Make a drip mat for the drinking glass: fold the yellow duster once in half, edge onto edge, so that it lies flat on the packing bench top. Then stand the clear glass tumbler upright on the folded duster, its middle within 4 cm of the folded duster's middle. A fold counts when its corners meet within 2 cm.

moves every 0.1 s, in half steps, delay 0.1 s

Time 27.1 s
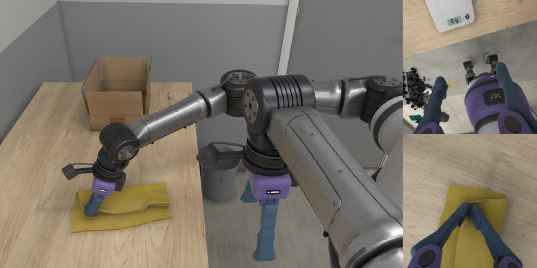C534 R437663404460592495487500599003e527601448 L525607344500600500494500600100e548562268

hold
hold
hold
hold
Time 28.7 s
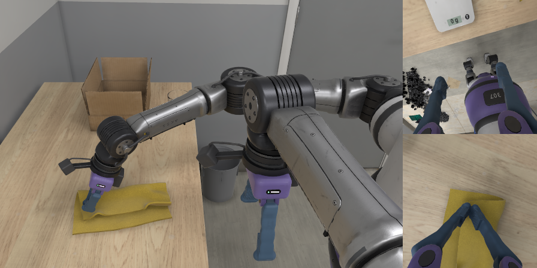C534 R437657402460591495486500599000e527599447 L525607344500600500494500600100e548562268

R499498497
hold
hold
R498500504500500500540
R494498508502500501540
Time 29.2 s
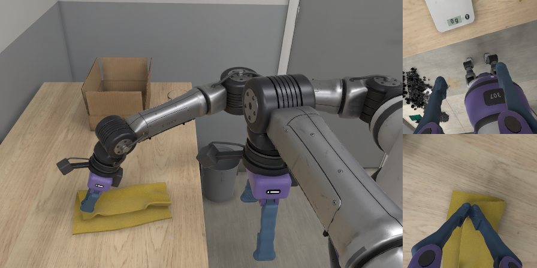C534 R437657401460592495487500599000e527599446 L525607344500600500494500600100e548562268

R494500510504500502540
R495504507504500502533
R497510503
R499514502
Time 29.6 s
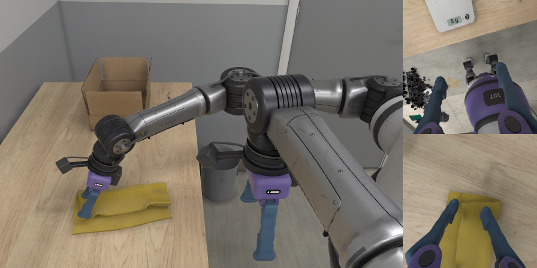C534 R436657403459591497487498599054e527599445 L525607344500600500494500600100e548562268

R499516502
R499518502
R500518500
R500514500500500500489
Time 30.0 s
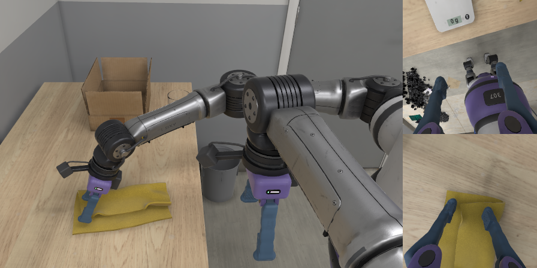C534 R435660403459591497487498599054e527600445 L525607344500600500494500600100e548562268

R500508504
R499502508500500500477
R498500510
R497500512500500500490
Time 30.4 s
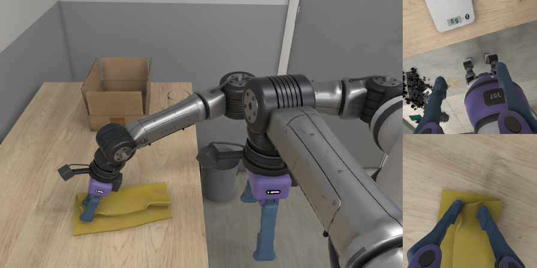C534 R435662404459591497487498599031e527601445 L525607344500600500494500600100e548562268

R499502513
R499502513500500500490
R497500512
R497500512500500500494
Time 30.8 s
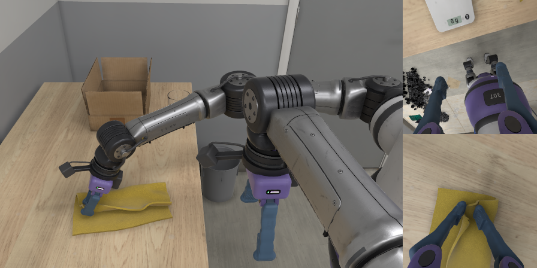C534 R435662407459591497487497599013e527601446 L525607344500600500494500600100e548562268

R498502510500500500494
R500502506
R500502504
R500500504
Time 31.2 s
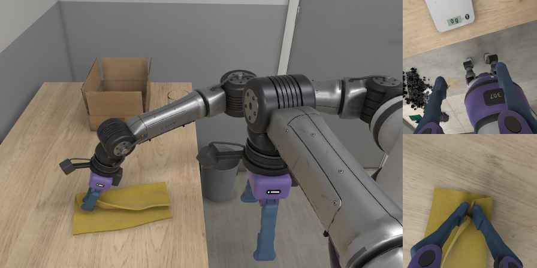C534 R435662409459591497487498599006e527601448 L525607344500600500494500600100e548562268

hold
hold
hold
R497486497504500500500
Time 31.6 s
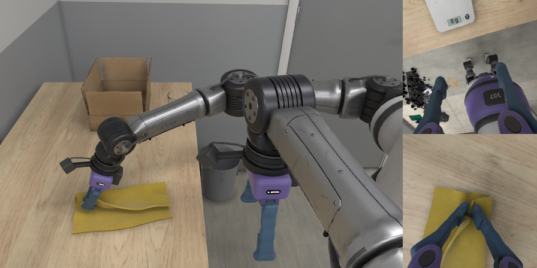C534 R435662409459591497487498599006e527601448 L525607344500600500494500600100e548562268

R496472494510500502500
R495466487514500503500
R497468481518500503500
R497478475519500501500
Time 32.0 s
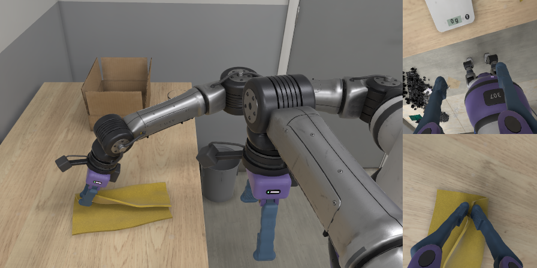C534 R434656407458591504487490599006e527598445 L525607344500600500494500600100e548562268

R496486477516500502500
R498494484510500502500
hold
R500500500502500501500
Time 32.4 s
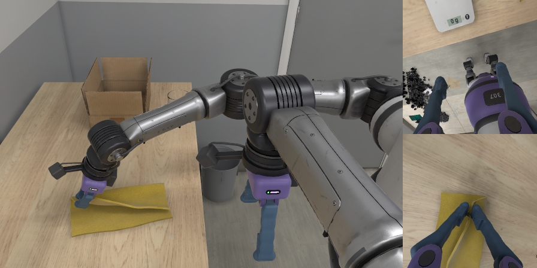C534 R433654403457589513487480597006e526596437 L525607344500600500494500600100e548562269

hold
hold
hold
R498508488514500502500
R496518477529500503500
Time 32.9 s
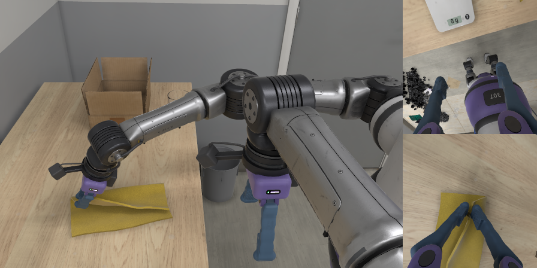C534 R433654403457589513487479597006e526596436 L525607344500600500494500600100e548562268

R498526473532500502500
R499526480526500504500
R500516489516500504500
hold
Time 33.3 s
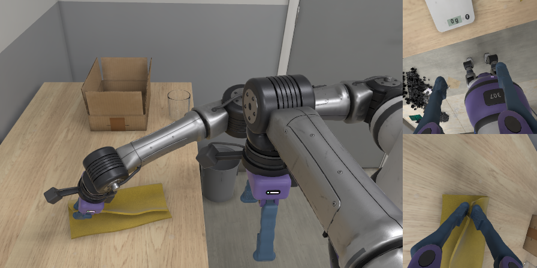C534 R433659399455584531487460591006e527600421 L525607344500600500494500600100e548562269

hold
hold
R500500500500500500528
hold
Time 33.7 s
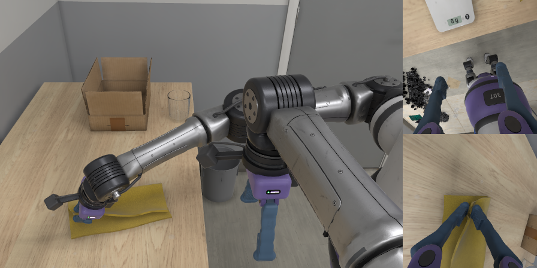C534 R433659398454583533488457590006e527601419 L525607344500600500494500600100e548562268

hold
hold
R500498500
R506486496
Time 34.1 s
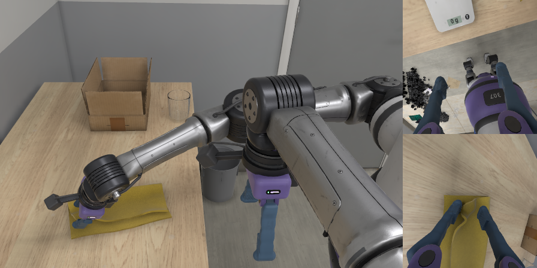C534 R433659398454583533488457590034e527601419 L525607344500600500494500600100e548562268

R515472491500500500504
R521460485
R524452484
R521452485
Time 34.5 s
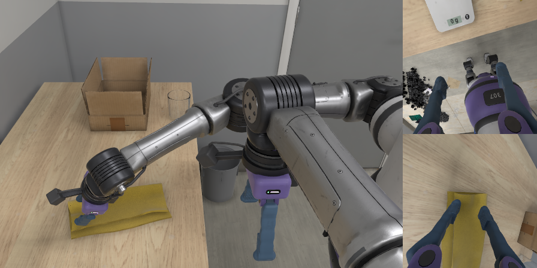C534 R436652396454582533488457590038e526596423 L525607344500600500494500600100e548562268

R515460489
R507478492
hold
R500500500
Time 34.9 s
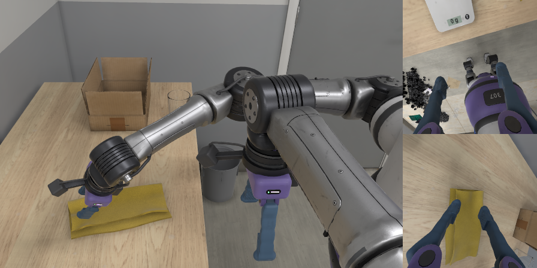C534 R439645393454583533488457590038e526591426 L525607344500600500494500600100e548562268

hold
R500498504
R509494521498504499500
R517490542496508498500
R525486566492512499500
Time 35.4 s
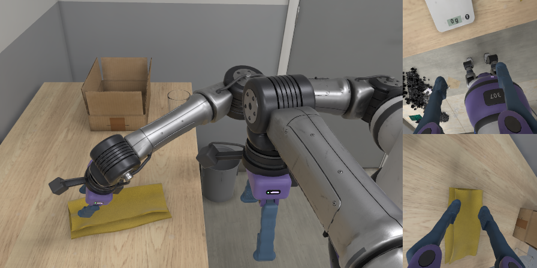C534 R440645395455583533489458590038e526590428 L525607344500600500494500600100e548562269

R533482583490516498500
R536478592490518498500
R537478595490518498507
R539476596488518497500
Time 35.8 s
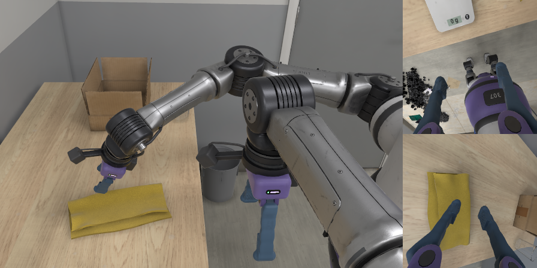C534 R447641412459585532499464593038e528585448 L525607344500600500494500600100e548562268

R539476596488520497518
R538476598490520498500
R538478598490518498512
R539478596488518497500
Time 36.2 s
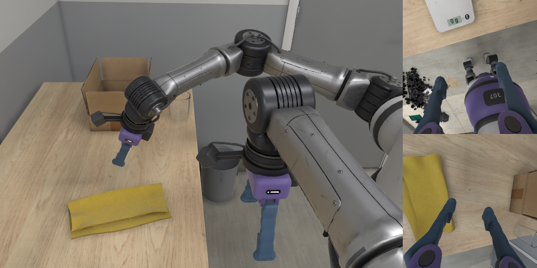C534 R455636434464588531512472595056e536582469 L525607344500600500494500600100e548562268

R539478596488520497511
R537476595490520498500
R537478595490518498512
R539482596490518498500
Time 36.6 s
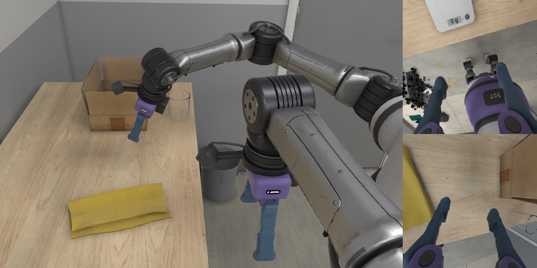C534 R464631455469591527525480595078e547581485 L525607344500600500494500600100e548562268

R539486596490518498510
R539492596490518498500
R538498598490520498500
R538506598490520498500
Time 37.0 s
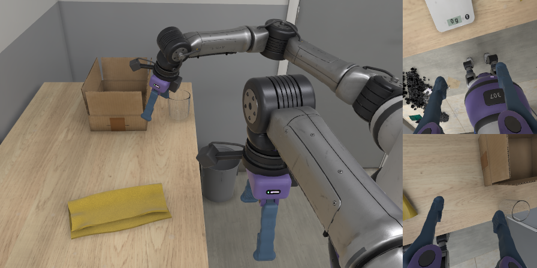C534 R472627476473593524538487592100e559583497 L525607344500600500494500600100e548562268

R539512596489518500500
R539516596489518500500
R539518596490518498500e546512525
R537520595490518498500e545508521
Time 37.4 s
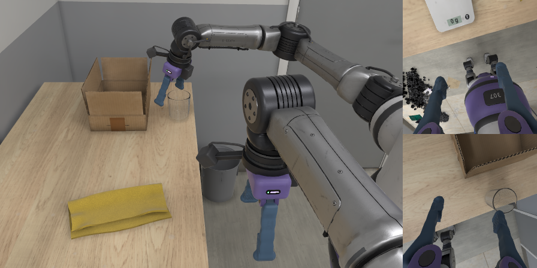C534 R481630498477595519551495586100e571587505 L525607344500600500494500600100e548562268

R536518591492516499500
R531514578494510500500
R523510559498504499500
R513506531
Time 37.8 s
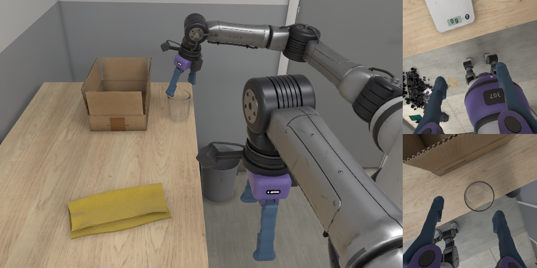C534 R489633517479597515560500580100e580589509 L525607344500600500494500600100e548563269

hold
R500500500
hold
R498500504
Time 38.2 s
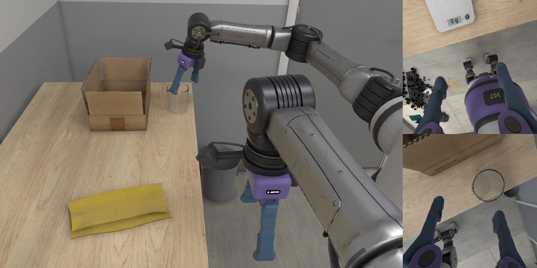C534 R490634521480597516560500580100e581590510 L525607344500600500494500600100e548563269

R495498522503504503500
R493496543506506507500
R495504554506506507500
R493512553505508509500
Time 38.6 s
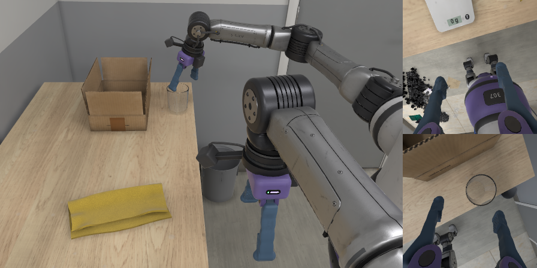C534 R489634527477596519562499578100e581590510 L525607344500600500494500600100e548563269

R495508533
R498502510
hold
hold
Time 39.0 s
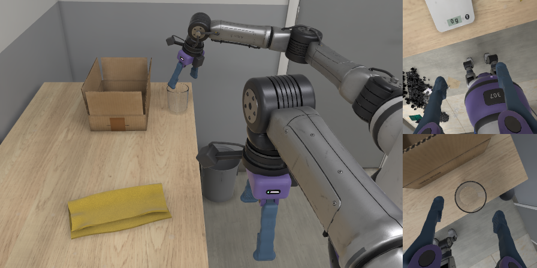C534 R489635533475595521565500576100e581591510 L525607344500600500494500600100e548563269

R496518505
R493536508
R487548510
R487552512
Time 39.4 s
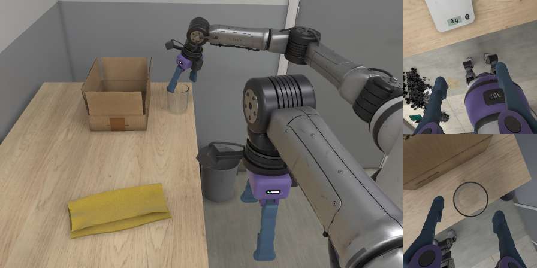C534 R487641534475595521565500576100e581591510 L525607344500600500494500600100e548563269

R489550511
R490544509
R490536509
R493526508
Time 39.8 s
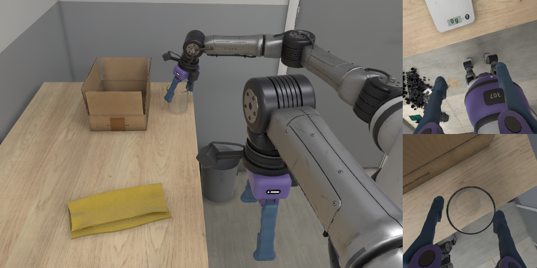C534 R485651537475595521565500576100e577593509 L525607344500600500494500600100e548563269

R497514503
hold
hold
R500498500500500500460
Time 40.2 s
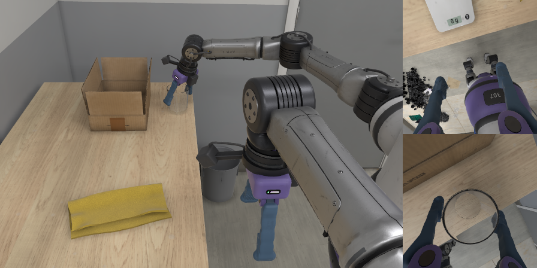C534 R484654537475595521565500576100e576594508 L525607344500600500494500600100e548563269

R500500500500500500460
R500500500500500500460
R500500500500500500490
R500500500500500500490
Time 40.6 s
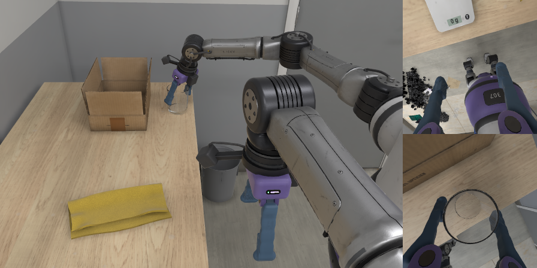C534 R484654537475595521565500576090e576594508 L525607344500600500494500600100e548563269

R500500500500500500490
R500500500500500500490
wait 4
R501482498
R501462492
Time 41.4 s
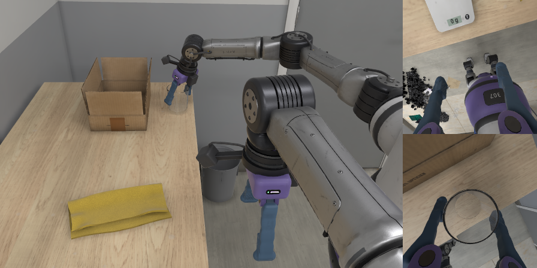C534 R484654537475595521565500576090e576594508 L525607344500600500494500600100e548563269

R507448473
R515444454e525480508
R514452434500494500500e527484509
R509464419500490500500
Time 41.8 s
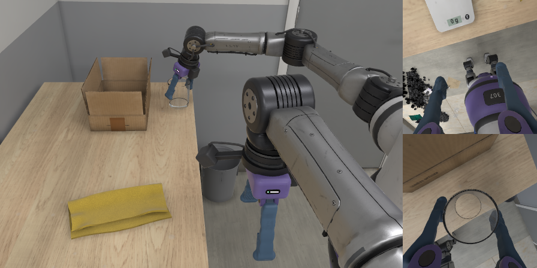C534 R486644532475594521565500576090e579592509 L525607344500600500494500600100e548562269

R500480411500490500500
R490488407498488499500
R482494406498486499500
R480498407500486500500
